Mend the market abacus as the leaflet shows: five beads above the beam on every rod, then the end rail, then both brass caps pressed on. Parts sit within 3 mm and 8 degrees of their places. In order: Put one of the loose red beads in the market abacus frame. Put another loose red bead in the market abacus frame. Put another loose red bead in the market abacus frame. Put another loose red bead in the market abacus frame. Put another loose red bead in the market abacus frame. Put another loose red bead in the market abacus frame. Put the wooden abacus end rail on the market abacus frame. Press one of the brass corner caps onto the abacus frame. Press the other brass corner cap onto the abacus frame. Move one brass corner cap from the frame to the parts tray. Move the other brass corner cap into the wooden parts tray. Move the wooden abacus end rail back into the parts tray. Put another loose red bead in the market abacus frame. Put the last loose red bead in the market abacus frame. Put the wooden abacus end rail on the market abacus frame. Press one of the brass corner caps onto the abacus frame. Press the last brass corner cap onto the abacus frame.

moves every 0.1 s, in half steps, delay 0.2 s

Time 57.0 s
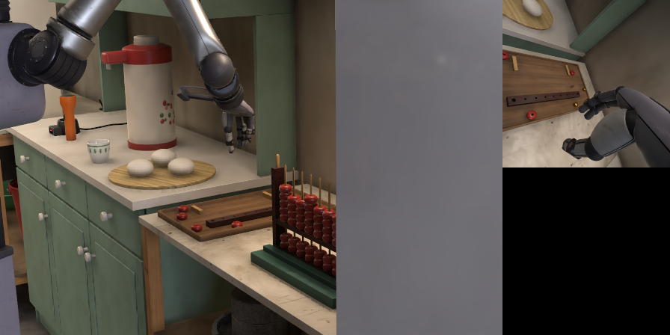C515 R485605695500600501543500590040t513513605i520566605m505566606r492533555e440499689

R419554582500466500500
R419554582500466500500
R420556579500466500500
R421558578500466500500
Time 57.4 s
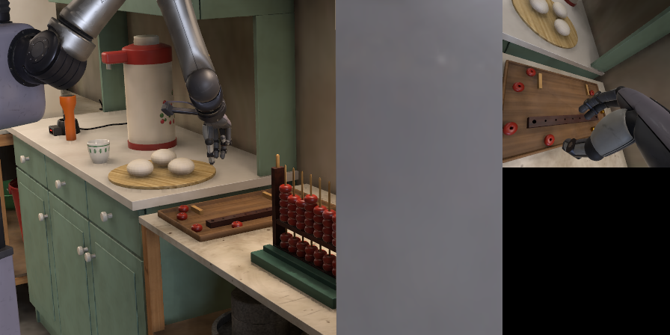C515 R472614708500600500526500597040t513513605i520566605m505566606r492533555e442501691

R427566575500466500500
R436576570501468502500
R448584559501474502500
R459588547501482502500
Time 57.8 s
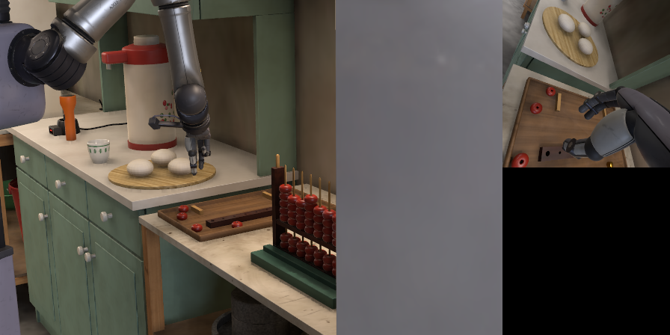C515 R460623720500600500508500600040t513513605i520566605m505566606r492533555e445507696

R471582531502490499500
R479572520
R486554512
R490538507
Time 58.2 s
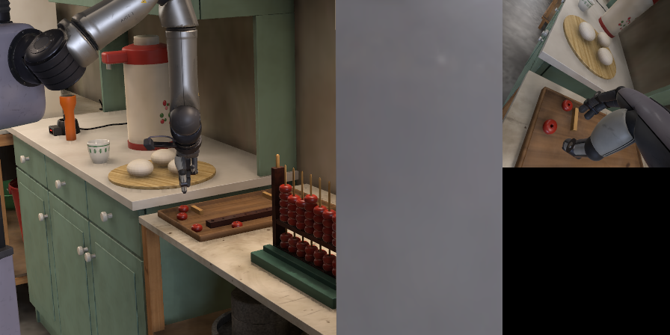C515 R453636728499600500496500600040t513513605i520566605m505566606r492533555e451519704

R496522505
R496512502
R498504501
hold
